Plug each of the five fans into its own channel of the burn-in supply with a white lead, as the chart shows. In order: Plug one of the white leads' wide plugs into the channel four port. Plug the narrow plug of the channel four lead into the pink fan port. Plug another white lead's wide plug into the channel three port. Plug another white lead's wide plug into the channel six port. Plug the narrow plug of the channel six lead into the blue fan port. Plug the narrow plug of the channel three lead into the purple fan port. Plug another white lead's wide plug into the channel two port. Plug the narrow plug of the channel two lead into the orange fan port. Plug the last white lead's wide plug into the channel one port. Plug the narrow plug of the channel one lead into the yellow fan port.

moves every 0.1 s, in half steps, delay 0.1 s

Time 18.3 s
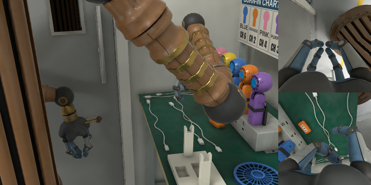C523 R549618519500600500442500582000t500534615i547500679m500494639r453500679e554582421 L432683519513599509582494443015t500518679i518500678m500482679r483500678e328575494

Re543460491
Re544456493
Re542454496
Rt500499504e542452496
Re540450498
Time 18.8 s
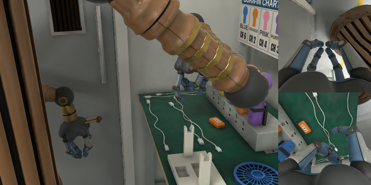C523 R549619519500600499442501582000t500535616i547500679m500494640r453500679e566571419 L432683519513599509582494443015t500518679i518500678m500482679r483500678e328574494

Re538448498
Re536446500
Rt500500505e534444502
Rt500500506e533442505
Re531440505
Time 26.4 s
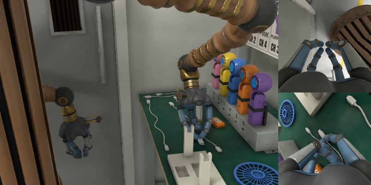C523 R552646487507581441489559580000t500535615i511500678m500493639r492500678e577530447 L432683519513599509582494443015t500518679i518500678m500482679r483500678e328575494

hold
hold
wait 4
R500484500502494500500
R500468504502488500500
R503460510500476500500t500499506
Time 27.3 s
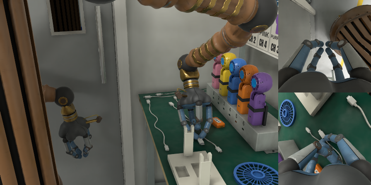C523 R552645487508581442488559580000t500535615i511501678m500493639r491501678e577529447 L432683519513599509582494443015t500518679i518500678m500482679r483500678e328575494

R504462518498462500500
R503460524500452500500t500499507e490454535
R505460528500446500500
R509466531500442500500t500499505
R513476529500442498500t500499504
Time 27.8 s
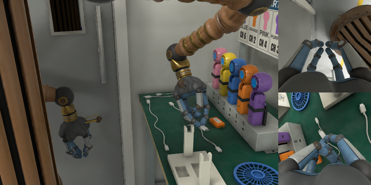C523 R554634493529581449459558570000t500535615i511501678m500494640r491501678e576518454 L432683519513599509582494443015t500518679i518500678m500482679r483500678e328574494

R519486528500444498500e489464525
R521494530500444500500e490466521
R521498532502442500500e497472508
R521500530502442500500
R523498528500442500500e514494480
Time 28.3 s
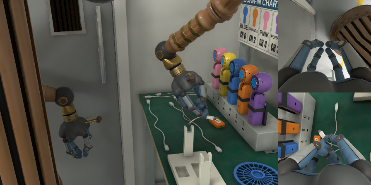C523 R560631503552581472428559538000t500535615i511501678m500493639r491501678e574509459 L432683519513599509582494443015t500518679i518500678m500482679r483500678e328574494

R527500529502442500500e521498470
R531508529502446500500e526510459
R535516528502452500500e525518455
R537524522502466500500e520530460
R534526515502480500500e516538462
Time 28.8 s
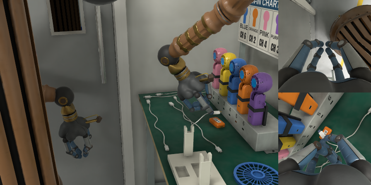C523 R568633513559581501419559496000t500535615i511501678m500493640r491501678e579509451 L432682519513599509582494443015t500518679i518500678m500482679r483500678e328575494

R519520506e509532475
hold
hold
R500498496502500500500
hold
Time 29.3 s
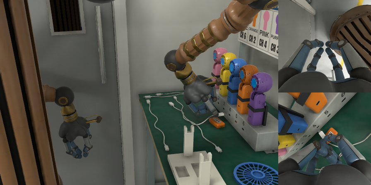C523 R573637516558581507420559489000t500535615i511501678m500493639r491501678e581515446 L432683519513599509582494443015t500518679i518500678m500482679r483500678e328574494

hold
R503500494
R507502491
R509500493
R510500497
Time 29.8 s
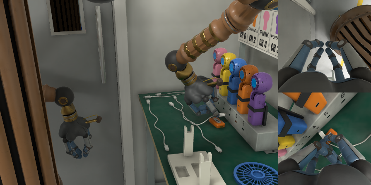C523 R574637515558581507420559490000t500535615i511501678m500493639r491501678e581515445 L432683519513599509582494443015t500518679i518500678m500482679r483500678e328574494

R506498499
hold
hold
hold
R502500498
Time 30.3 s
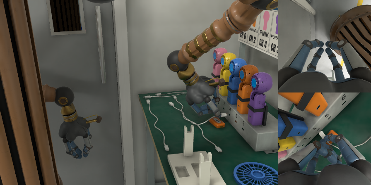C523 R575637515558581507420559490000t500535615i511501678m500493639r491501678e582514444 L432683519513599509582494443015t500518679i518500678m500482679r483500678e328574494

R506500499
hold
R504500498
R502502498
R502502500
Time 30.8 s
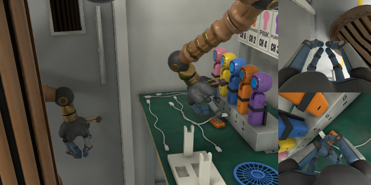C523 R576637515558581507420559490000t500535615i511501678m500493639r491501678e582514444 L432683519513599509582494443015t500518679i518500678m500482679r483500678e328574494

R502502502
R502504500
R502502498
R504496498
R506494497
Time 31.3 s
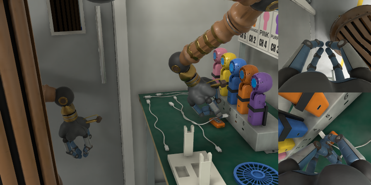C523 R577639515558581507420559490000t500535615i511501678m500493639r491501678e582515444 L432683519513599509582494443015t500518679i518500678m500482679r483500678e328574494

R506496497
R506496497
R506496497
hold
hold
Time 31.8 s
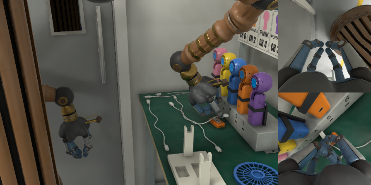C523 R578638515558581507420559490000t500535615i510503678m500493639r491503678e582515443 L432683519513599509582494443015t500518679i518500678m500482679r483500678e328574494

R504500498t500500507i506500501r494500501
Rm500494491
Ri506500501
Rt500499505i506499501r494499501
Rt500498504i506498500r494498500
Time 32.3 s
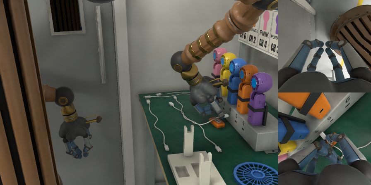C523 R579638515558581507420559490000t500535615i516503678m500493640r486503679e582515443 L432683519513599509582494443015t500518679i518500678m500482679r483500678e328574494

Ri506498500r494498500
Rt500499505i505498500r494498500
Rt500500506
Rt500500507i501499501
hold
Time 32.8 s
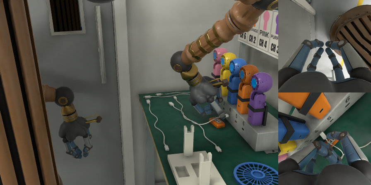C523 R579638515558581507420559490000t500535615i522500678m500493639r479501679e582515443 L432683519513599509582494443015t500518679i518500678m500482679r483500678e328574494

hold
R494506497501500492500e496524500
R487514495502500486500t500499505e490548503
R483518494502500482500t500499504e483550514
R485516496502498482500
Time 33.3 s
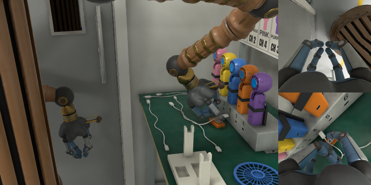C523 R577640515563577508424564490000t500535615i522500679m500493639r478500679e581520444 L432683519513599509582494443015t500518679i518500678m500482679r483500678e328574494

R490510497t500499505
R496504496502500496500t500499506
Ri500504500r499502501
Rt500500507i500505499r498504501
R500502498i499507499r498505501
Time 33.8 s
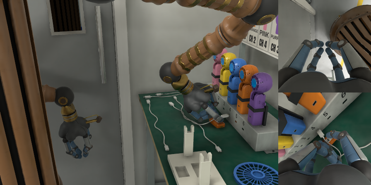C523 R576641515569572509429570491000t500535615i522498679m500493639r478499679e579524447 L432683519513599509582494443015t500518679i518500678m500482679r483500678e328574494

R504502498i499508499r498506502
R508502497t500499505i500509500r497506502
R506504497
R504506498
hold
hold
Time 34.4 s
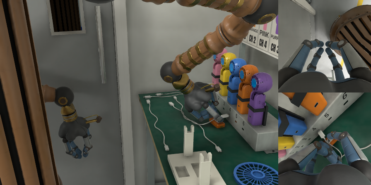C523 R577640515569572509429570491000t500535615i522503678m500493639r479502679e579524446 L432683519513599509582494443015t500518679i518500678m500482679r483500678e328574494

Rt500499507i494496500r506497500
hold
hold
Ri497499500
Rt500499505i498499500
Rt500499504i497499499
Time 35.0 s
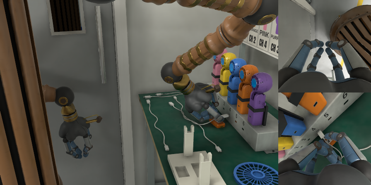C523 R577641515569572509429569491000t500535615i516497678m500493640r484499679e579524446 L432683519513599509582494443015t500518679i518500678m500482679r483500678e328575494

Ri497498499
Rt500499505i497498499
Rt500499506i498499500
Rt500500507i498499500
Ri497498500
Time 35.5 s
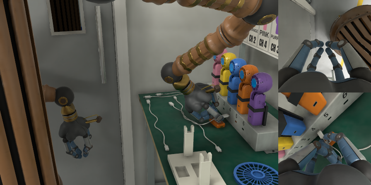C523 R577642515569572509428569491000t500535615i513496678m500493639r484499679e579524446 L432683519513599509582494443015t500518679i518500678m500482679r483500678e328574494

hold
Ri497498499
Rt500499505i497497499
Rt500499504i496497499
R502494498499500506500i496497499
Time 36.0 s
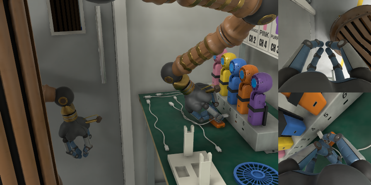C523 R577641515569572509428569491000t500535615i510495678m500493639r484499679e579524446 L432683519513599509582494443015t500518679i518500678m500482679r483500678e328574494

R506490499498500514500t500499505i496497499
R508488499498500516500t500499506i496497499r502500500
R510488499499500514500r502499499
R512492501t500500507i496496498r503498499
R516496502500500504500i496496498r504498499
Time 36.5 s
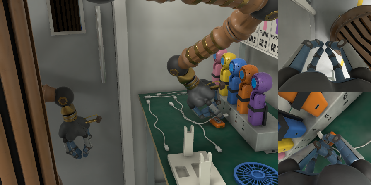C523 R577640515561579507422561489000t500535615i508495678m500493639r483499680e582521442 L432683519513599509582494443015t500518679i518500678m500482679r483500678e328574494

R518498502
R520498502t500499505i497493499r505498499
R520498500t500498504
R522496500
Rt500499505i497491498r507496498
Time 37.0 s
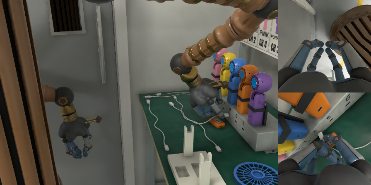C523 R579639515559581507420559489000t500535615i509496680m500493639r482502681e583520440 L432683519513599509582494443015t500518679i518500678m500482679r483500678e328575494

hold
hold
R512500497
Rt500500507
Ri506501501r495500500
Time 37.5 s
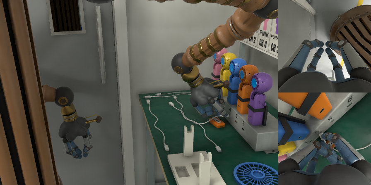C523 R580639516559581508420559489000t500535615i508489678m500493639r484505681e583520440 L432683519513599509582494443015t500518679i518500678m500482679r483500678e328575494

Rt500499505i506502501r494499501
R510500497500502498500i506503501
Ri506503501r495495501
Ri506501501r499495500
Rt500499506i507499501r502498500
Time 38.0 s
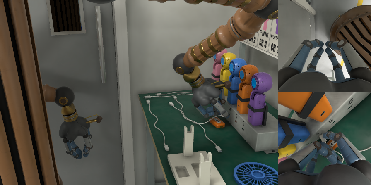C523 R582639515559580507421560490000t500535615i514491679m500493639r477504682e583520440 L433683519513599509582494443015t500518679i518500678m500482679r483500678e328574494

Rt500500507i505502501r503500499
Ri504505500r501500498
Rr498499499
Rr494499500
Rt500499505i500502500r499499499
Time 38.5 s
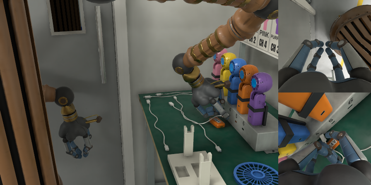C523 R581639516559580507421560490000t500535615i521496679m500493639r478502681e583520440 L432683519513599509582494443015t500518679i518500678m500482679r483500678e328574494

Rt500498504i500502499r501499498
Ri501503500
R496498496t500499506
R488496497i501502500
R484496500t500500507
R482496500
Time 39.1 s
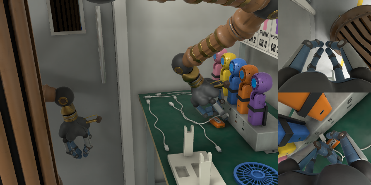C523 R580639515559580507421560490000t500535615i522499679m500493639r478500679e583520440 L432683519513599509582494443015t500518679i518500678m500482679r483500678e328574494

R486496499
hold
Rt500499505
Rt500499504
hold
Rt500499505
R498502498t500499506
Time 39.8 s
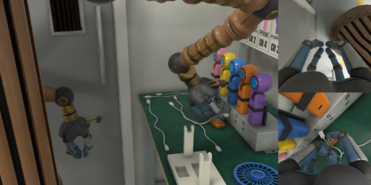C523 R578639516559580507421560490000t500535615i522500679m500493639r478500679e582520441 L432683519513599509582494443015t500518679i518500678m500482679r483500678e328574494

Rt500499507
R500500498
hold
hold
Rt500499505
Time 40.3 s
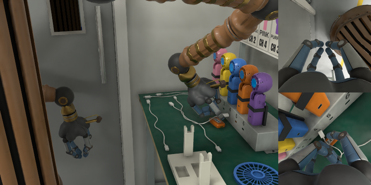C523 R577639516559580507421560490000t500535615i522500679m500493640r478500679e582521441 L432683519513599509582494443015t500518679i518500678m500482679r483500678e328574494

Rt500499504i494500500r506500500
hold
Rt500499505i494500500r506500500
Rt500500506i494500499r506500499
Rt500500507i493500499m500494490r507500498
Ri493500498r508500497
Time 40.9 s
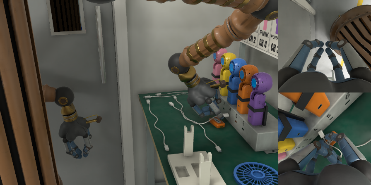C523 R577639516559580507421560490000t500535615i515500679m500493639r485500679e582521441 L432683519513599509582494443015t500518679i518500678m500482679r483500678e328574494

Ri492500497r508500497
Ri494500497r506500498
Rt500499505i492500497m500494491
Ri490500496
Ri490501495r507499497
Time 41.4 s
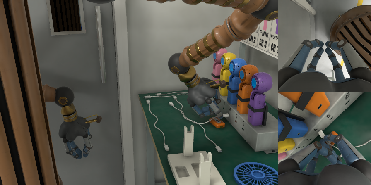C523 R577639516559580507421560490000t500535615i510500678m500493639r490501678e582521441 L432683519513599509582494443015t500518679i518500678m500482679r483500678e328574494

Ri487501492r511499494
Rt500499506r513498492
R502500496r513498492
R507500493t500499507m500494491
R511500493r513498492
R512500497i487499492r513497492
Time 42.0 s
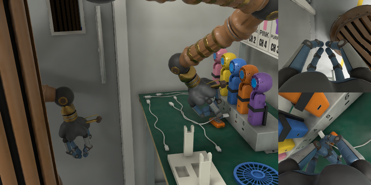C523 R578639515559580507420560490000t500535615i509501678m500493639r492501677e582521441 L432683519513599509582494443015t500518679i518500678m500482679r483500678e328574494

R514498499
R516498498
R518498500e500494502
R520498500e500492502
R518496500t500499505i496495497r503492498
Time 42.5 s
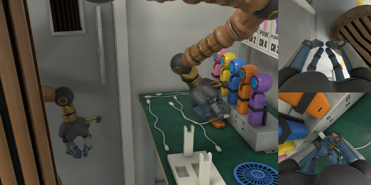C523 R579639515559581507420559490000t500535615i508504678m500493639r493505676e583520440 L432683519513599509582494443015t500518679i518500678m500482679r483500678e328574494

Rt500499507r504491498
Ri496494497r505491497
Ri494493497r506491497
Ri490491495r507491497
R508498497t500499505i489491494r507491496
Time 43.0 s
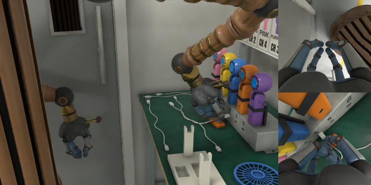C523 R580639515559581507420559489000t500535615i509504677m500493639r494505676e583519440 L432683519513599509582494443015t500518679i518500678m500482679r483500678e328574494

R502498496t500499504i488491493r508491496
R500498496i490493494r509491495
R502498498t500499505i494498496r509491494
Rt500499506i495501497r510491493
Ri496502497m500494490r508493494
